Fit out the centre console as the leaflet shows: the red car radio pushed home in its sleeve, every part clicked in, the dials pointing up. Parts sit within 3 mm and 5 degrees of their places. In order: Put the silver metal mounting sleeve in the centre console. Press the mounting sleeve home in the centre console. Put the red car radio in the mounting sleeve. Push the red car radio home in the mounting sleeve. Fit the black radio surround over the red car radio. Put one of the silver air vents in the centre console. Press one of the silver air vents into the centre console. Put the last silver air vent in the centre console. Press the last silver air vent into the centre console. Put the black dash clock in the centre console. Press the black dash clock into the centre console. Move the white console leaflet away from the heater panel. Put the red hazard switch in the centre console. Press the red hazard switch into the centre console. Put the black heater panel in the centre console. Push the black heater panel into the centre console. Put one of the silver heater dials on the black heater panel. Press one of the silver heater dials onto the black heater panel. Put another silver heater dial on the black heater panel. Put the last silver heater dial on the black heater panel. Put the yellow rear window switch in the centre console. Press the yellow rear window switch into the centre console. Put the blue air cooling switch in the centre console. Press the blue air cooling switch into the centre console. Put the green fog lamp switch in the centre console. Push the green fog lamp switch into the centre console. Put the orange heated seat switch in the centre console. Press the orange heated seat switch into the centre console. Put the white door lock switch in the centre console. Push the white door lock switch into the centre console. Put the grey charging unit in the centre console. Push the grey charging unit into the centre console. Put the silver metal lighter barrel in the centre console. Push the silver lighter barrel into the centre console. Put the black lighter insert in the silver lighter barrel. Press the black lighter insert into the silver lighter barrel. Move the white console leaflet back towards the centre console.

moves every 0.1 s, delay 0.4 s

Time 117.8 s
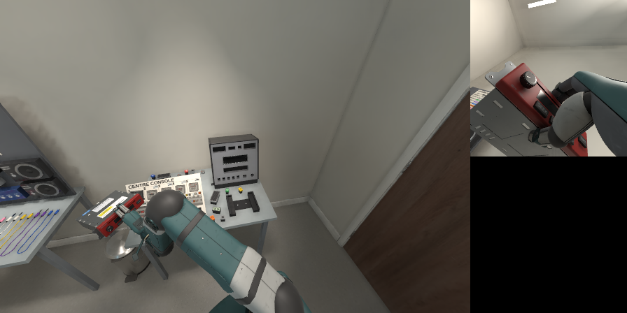C534 R374646352414513549488401506045t516512624i521571625m504572625e454584311 E472535

R525482519499505500500
R528483520499505502500
R530484519499505504500
R532486520499505505500
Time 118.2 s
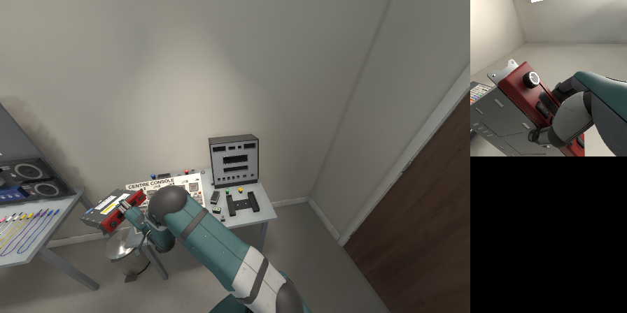C534 R376643356416518551484402508045t516512624i521571625m505572625e456581312 E472535

R532488521499505505500
R531490522499505505500t503537491i500485496m500494497
R531491523499506505500
R531492523500506505500
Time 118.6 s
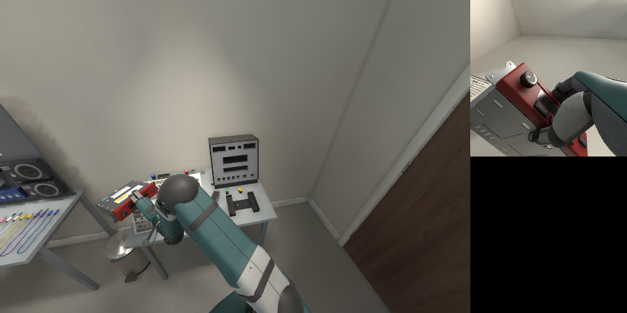C534 R388637364420519557485402512045t516512624i521571625m504572625e463573314 E472535

R531493523500506505500t504539490i499484496m500493498
R531495522500506504500
R530496522500506504500t505540489i499483495
R531496522501507504500
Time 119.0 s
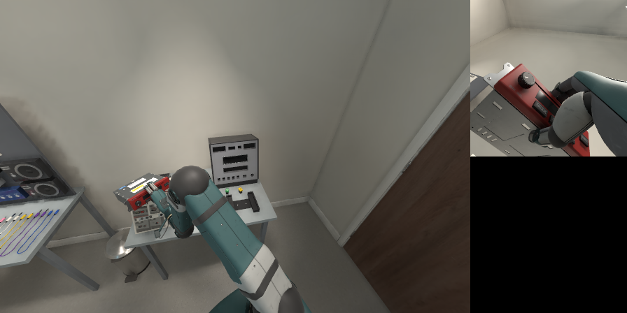C534 R400634373423518562490402516045t515512624i521571625m504572625e469570318 E472535

R532495522501507504500
R533496521501507504500
R532497521501507504500
R532499521501507504500
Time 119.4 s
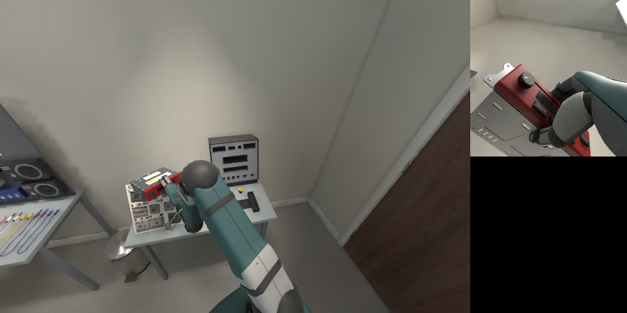C534 R413633383428517568494402519045t515512624i521572625m504572625e474569322 E472535

R532500521501507503500
R532500520501507503500
R533499520501507503500t506539490
R533500520502508503500
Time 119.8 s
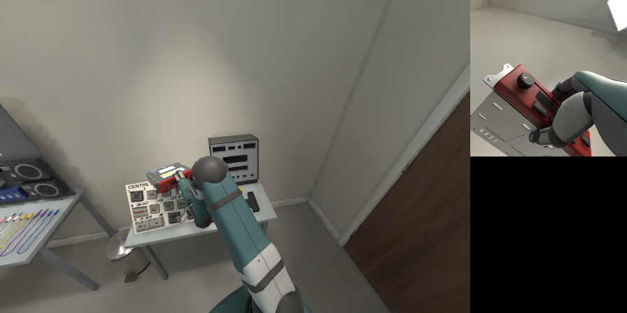C534 R425633392434516574498402520045t515512624i521571625m504572625e480568327 E472535

R533501520502508502500
R533502520502508502500
R533502519502508502500
R533504518502508502500
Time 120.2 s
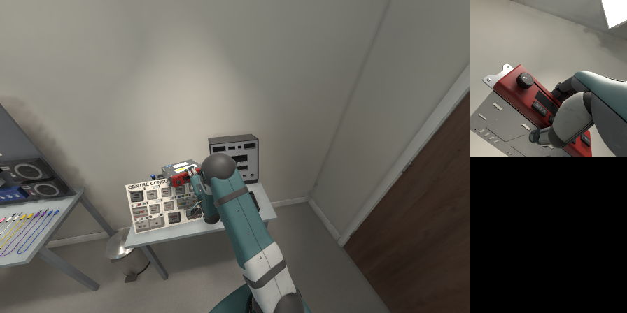C534 R439634400441516579502402521045t515512624i521571625m504572625e485569331 E472535

R533505518502508501500
R533506518502508501500
R533505518502508501500
R533506518502508501500
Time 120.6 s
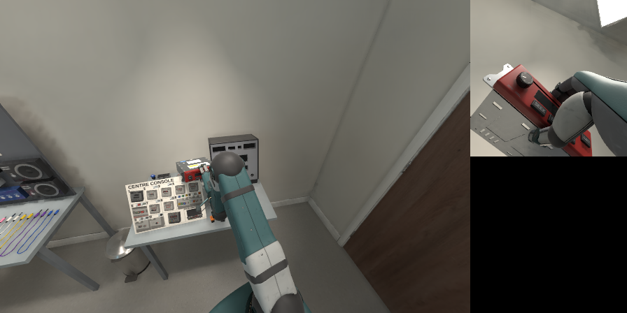C534 R452636409450516585504402521045t516512624i521571625m504572625e491571336 E472535

R533507517502508500500
R534508515502509500500
R535508514502509500500
R535509514502509499500
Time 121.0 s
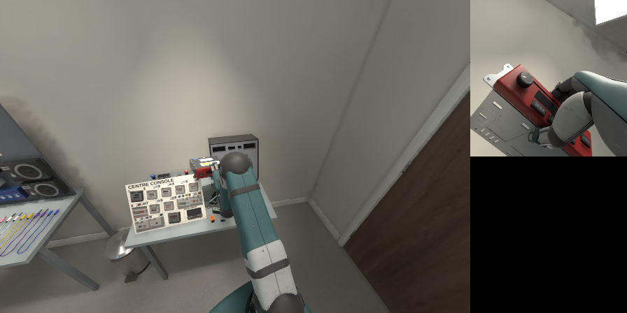C534 R465640417459516590506402520045t516512624i521571625m504572625e496574340 E472535

R533509515502509499500
R533510514502509498500t503539490m500495498
R533510514502509498500
R532511513502509498500
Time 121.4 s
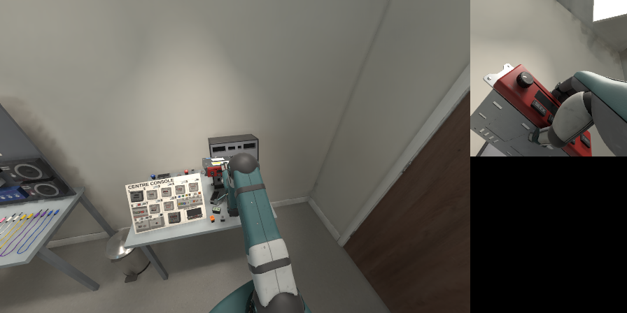C534 R479645424470517594506402520045t516512624i521571625m504571625e502578345 E472535

R530511513502508498500
R526512513502507497500
R521510513502506497500
R514507512502505498500
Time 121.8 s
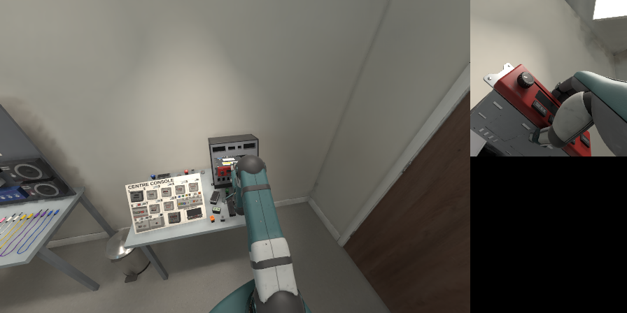C534 R493650431481519596503402520045t515512624i521571625m504572625e508583349 E472535

R508504510
R503501508
R500499506
R499499504
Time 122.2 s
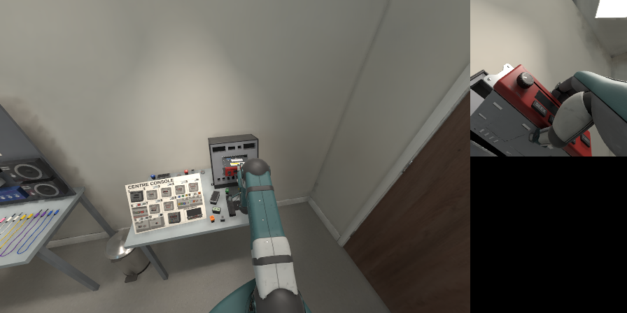C534 R503656437491520598500402520045t515512624i521571625m504572624e513589352 E472535

R499499502
R499497501503501500500
hold
R500497499503501500500
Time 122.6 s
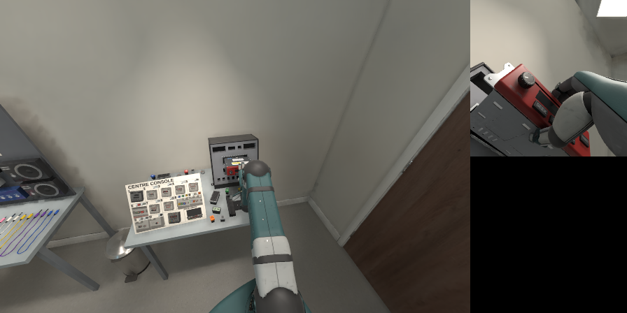C534 R504658441492520598500402520045t515512624i521571625m504572624e514591353 E472535

hold
R500496499503501499500
R499494500501501499500
R497491501499500498500
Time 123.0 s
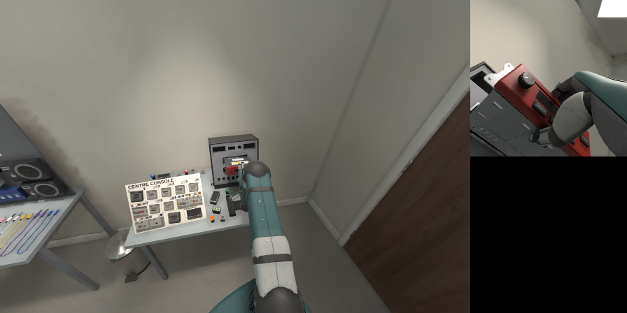C534 R504658442492520598499402520045t515512624i521571625m504572624e514592354 E472535

R497489501498500498500
R497489501498500498500
R497491502499500498500
R498493503500500498500
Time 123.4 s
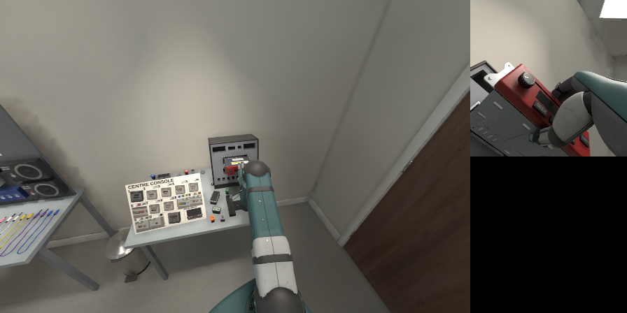C534 R504658442493522597498402521045t515512624i521571625m504572624e514592353 E472535

R499495504
R499497503
R499497502
R499497501
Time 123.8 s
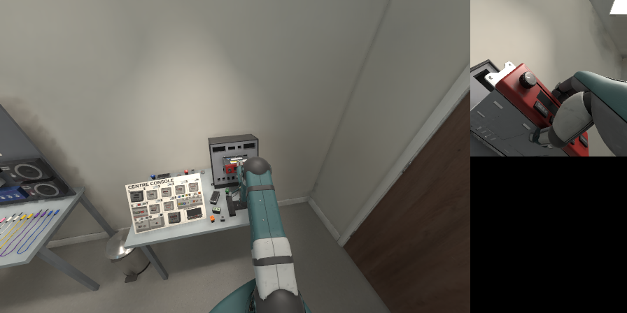C534 R502655443494527596494404527045t515512624i521571625m504572625e513586351 E472535

R498496500
R497497500504500501500
R498498499505500501500
R499499498505500501500
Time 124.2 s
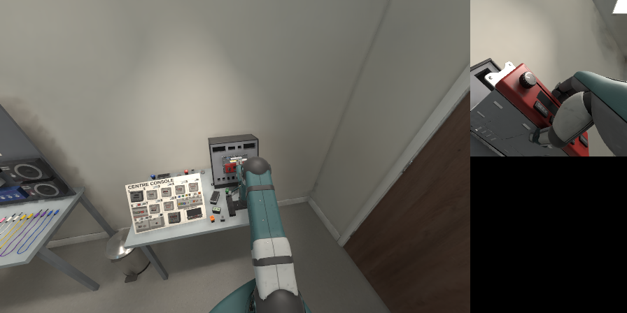C534 R502655445495528596494404528045t515512624i521571625m504572625e513586351 E472535

R500500498505500501500
R501501498505500501500
R501501499
R500500499505500500500
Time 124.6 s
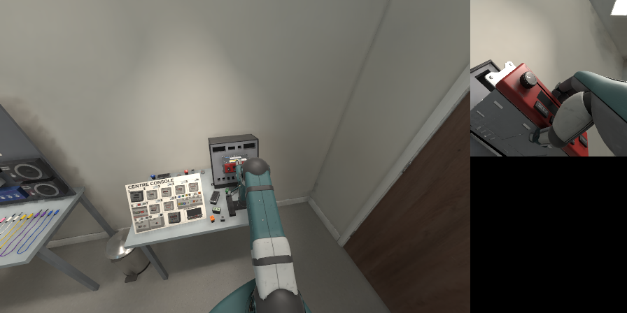C534 R501655445494526596494404526045t515512624i521571625m504572625e513587351 E472535

R500500498505500500500
R501501498505500501500t505540490
R501501499505500501500
R501502500505500501500
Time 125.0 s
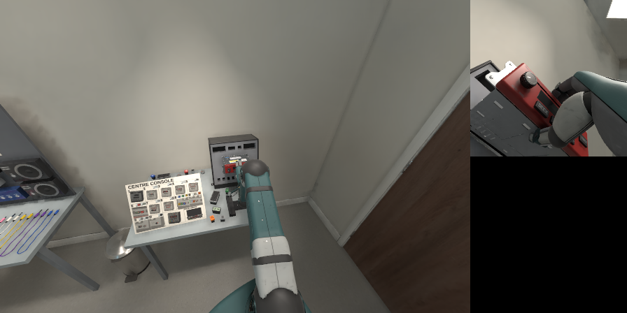C534 R501656445494523597495403523045t515512624i521571625m504572625e513590353 E472535

R500502502
R500501504504500500500
R500501507
R500502509
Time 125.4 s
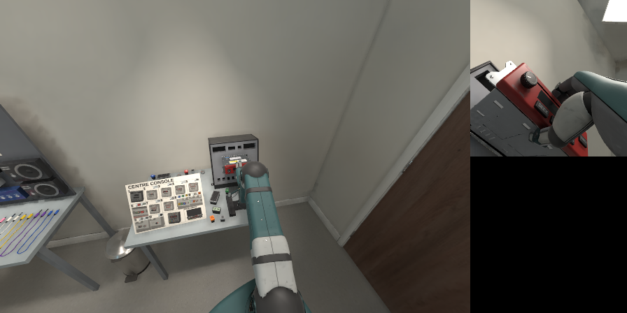C534 R501658445494519598495402519045t515512624i521571625m504572625e513593354 E472535

R500502511t503541489i500480494m500491497
R500502513502500500500
R500502512t503542488m500491498
Ri499480494
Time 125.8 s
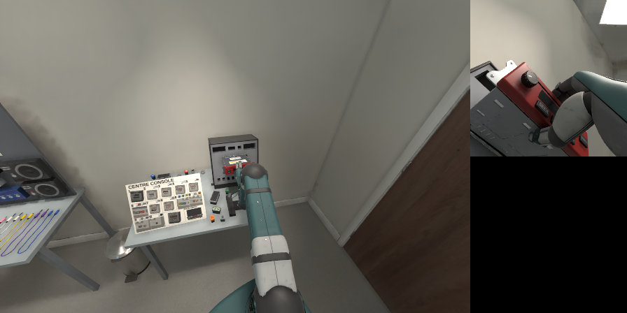C534 R501659447494517598495402517044t515512624i520571625m504572624e513596356 E472535

hold
hold
R500501506
R501500503
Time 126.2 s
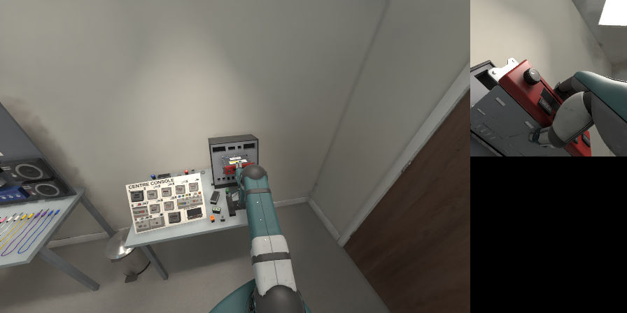C534 R501659448494516599495401516044t515512624i521570624m504571624e513598357 E472535

R501499500
R502498497t503541489i500481495
R502497494
R502496492502500501500t505539490i500482495
R502494491t506538491
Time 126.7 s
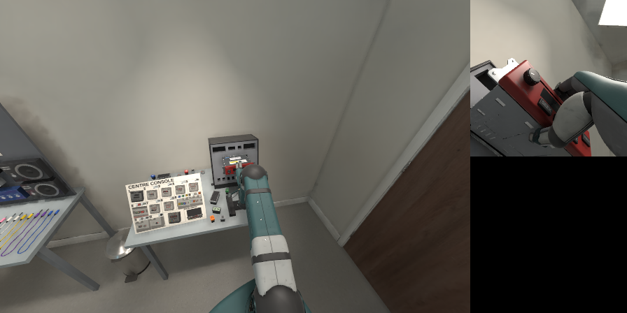C534 R501659447494516599495401516044t515512624i520570624m504572624e513598356 E472535

R502494492t506536491i499484495m500491497
R502496494t506535492m500492497
Ri499485496
hold
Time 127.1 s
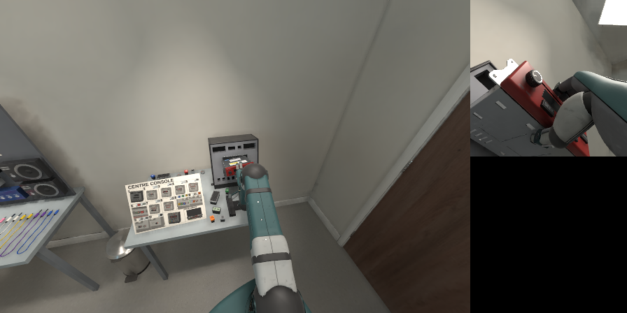C534 R502659444494516598496401516045t513512624i522571625m504572625e513596355 E472535

hold
Rt506537491i499484495
hold
R501497498
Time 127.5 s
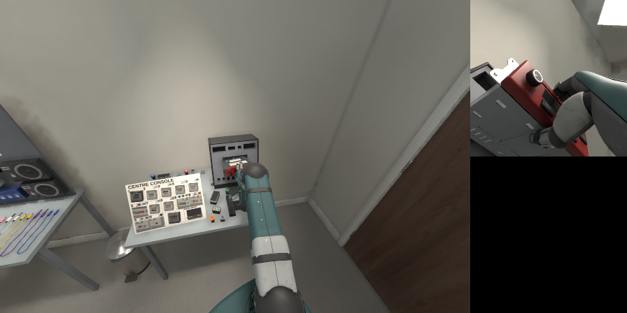C534 R502658443494516598496401516045t514511624i522570625m504572625e513595354 E472535

hold
R501497498t506538491i498483495m500492497
hold
hold
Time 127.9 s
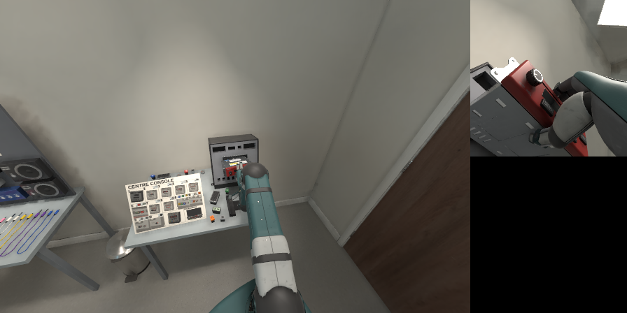C534 R502659443494516598496401516045t515511624i522570625m504572625e513595354 E472535

R503495500501500501500
R505492502500500501500
R506490503500500502500t504539490
R506491503500500502500
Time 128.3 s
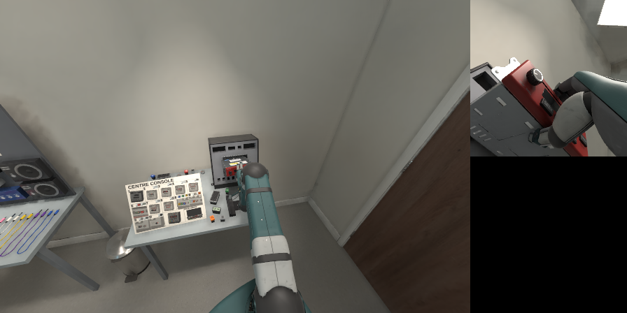C534 R502659443494516598496401516045t516511624i520570625m503572625e513595354 E472535

R506492503500501501500
R506492503500501501500
R504493502
R501497502
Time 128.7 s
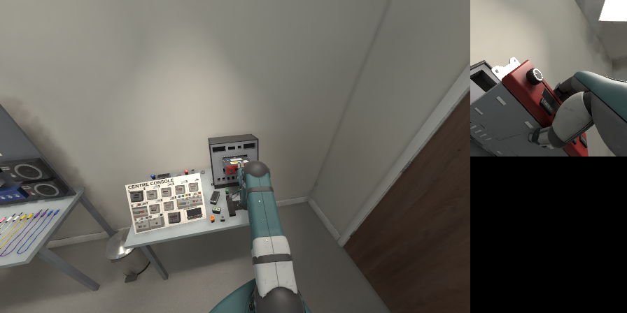C534 R504657444494519598497402519045t516511624i520570625m503571624e514593354 E472535

R500498503502500501500
R500498503
R501497501
R502496500503500501500
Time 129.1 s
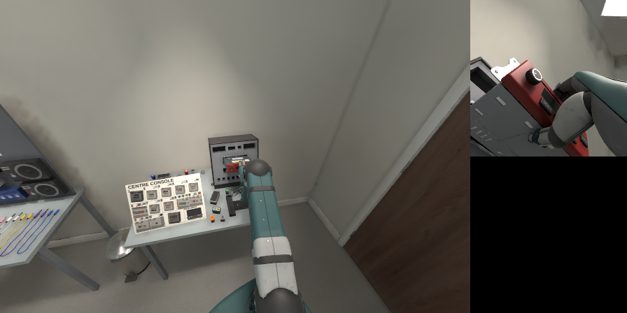C534 R505655445494522597498402522045t516511624i520570625m503571624e515590353 E472535

R503495500
R504496500504501501500
hold
R502499499504500501500
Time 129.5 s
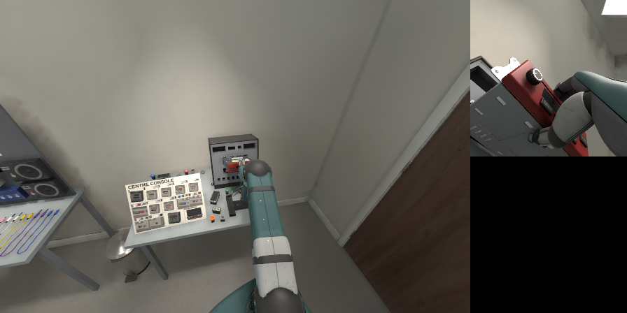C534 R505656447494522597498402522045t516511624i520570625m503571624e515591353 E472535

R501500499504500501500t503539491i500482495
R502501498505500501500
R502501498
R502501499504500501500
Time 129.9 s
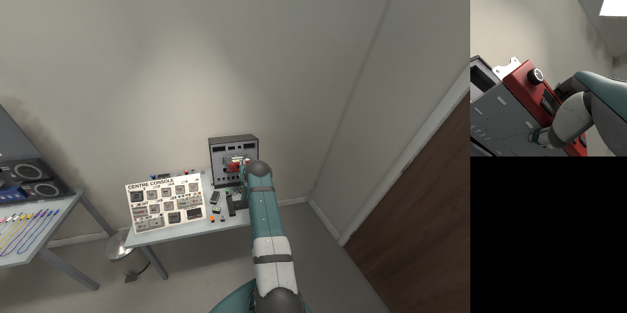C534 R506655447494520598499402520045t516511624i520570625m503571624e515592353 E472535

R502500499505500501500
R502500499
R502501499504500501500
R501500501
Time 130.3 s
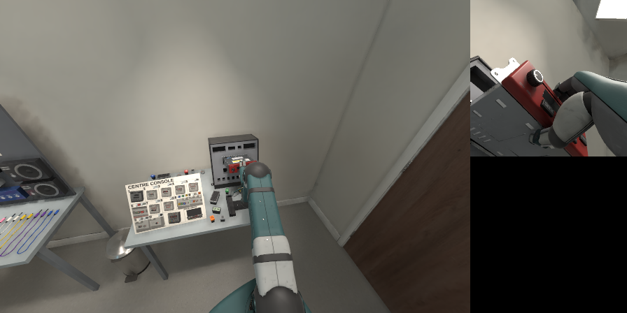C534 R506657447494517598500401517045t514511624i521570625m504571624e515594354 E472535

R501501502504500501500
R500501503t506539491i499484495
R500501503503500501500
R500500503503500501500
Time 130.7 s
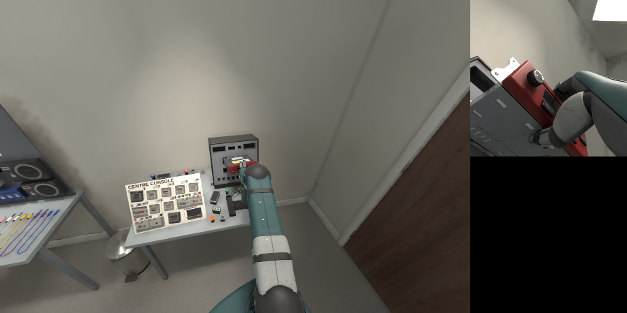C534 R506658447494514599500401514045t514511624i521570625m504571624e515597355 E472535

R500501503503500501500
R499501504
R499500505502500501500
R499500504502500501500
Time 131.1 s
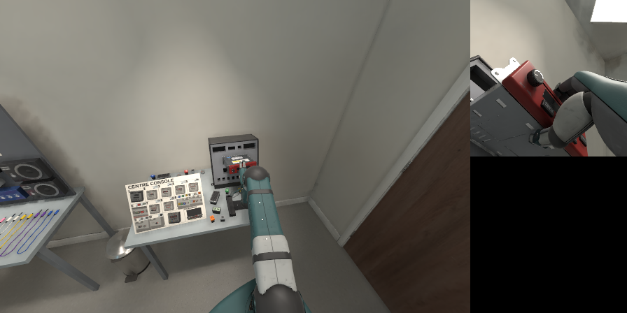C534 R506660449493512599501401512045t514511624i520570625m504571624e515600356 E472535

R500499502502500501500
R501498500
R501497499502500501500
hold
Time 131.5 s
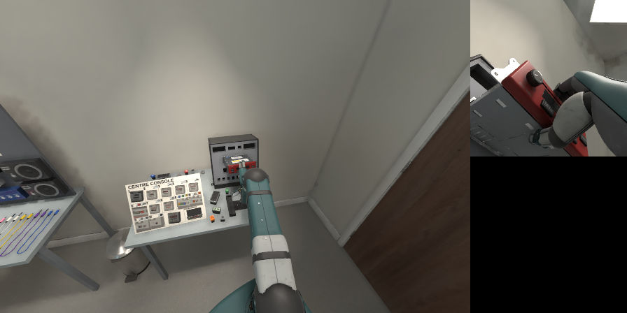C534 R505661452493511599501401511045t514511624i520570625m504571624e515603357 E472535

hold
R500497501501500501500
R499497503
R499498505
R499499506t507540491
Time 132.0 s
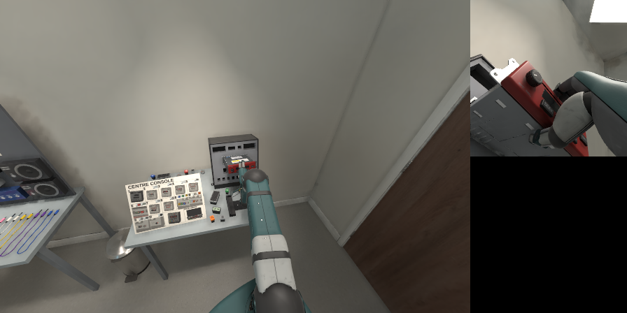C534 R505661452492511599501401511045t514511624i520570625m504571624e515604357 E472535

R498499508502500501500
R497500510502499501500
R496501512
R496502514
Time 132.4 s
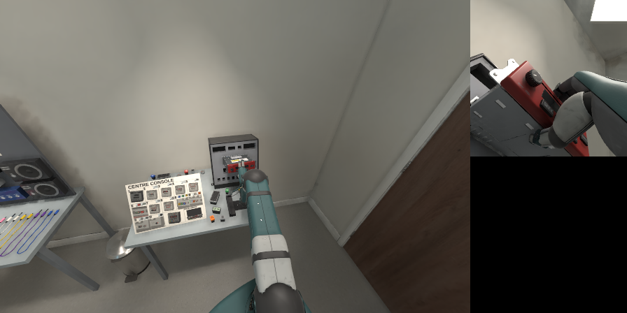C534 R504661454492511599501401511045t514511624i520570625m504571624e515605357 E472535

R496502515
R496501516502499501500
R496501515
R496501515501499501500
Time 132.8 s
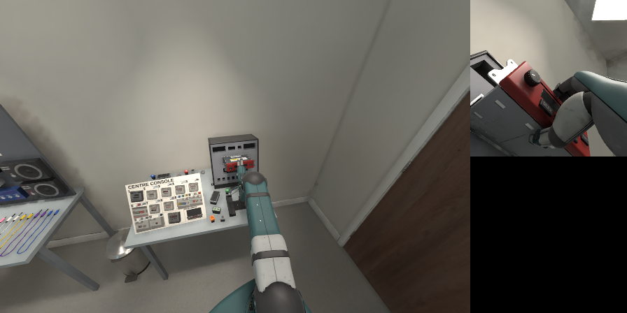C534 R502663459491511599501401511045t514511624i520570625m504571624e514609358 E472535

R496501514t508541490i500483495
R495501514502499502500
R496501513
R496502511
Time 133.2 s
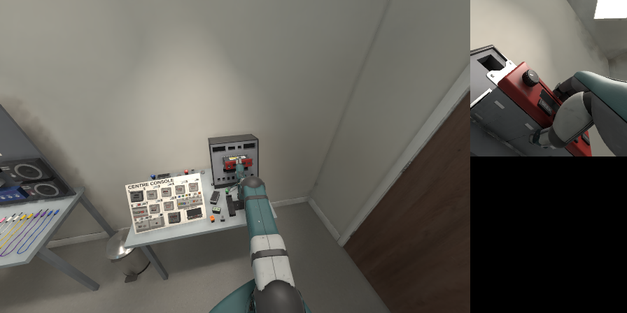C534 R500665466490511599501401511045t514511624i520570625m504571624e513615359 E472535

R497501509
R497500508
R498500507501499501500
R498499505
